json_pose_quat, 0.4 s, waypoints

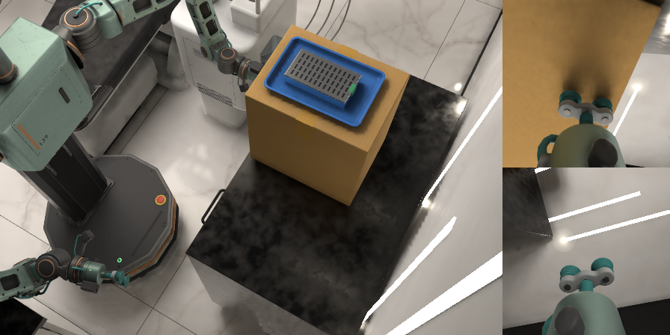R 541 -262 278, 95 30 0, 0 -1 100, 40. L 557 508 138, 100 -1 0, 1 100 1, 0. Camera 1011 -346 1587, -24 35 -91, 87 50 -4
{"right": {"position": [0.541, -0.262, 0.278], "rotation": [0.416, 0.420, 0.568, 0.573], "gripper": 0.040}, "left": {"position": [0.557, 0.508, 0.138], "rotation": [0.707, 0.006, 0.707, 0.002], "gripper": 0.000}}

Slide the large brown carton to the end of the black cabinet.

{"right": {"position": [0.540, -0.262, 0.278], "rotation": [0.417, 0.416, 0.570, 0.573]}, "left": {"position": [0.568, 0.507, 0.138], "rotation": [0.706, 0.006, 0.708, 0.003]}}
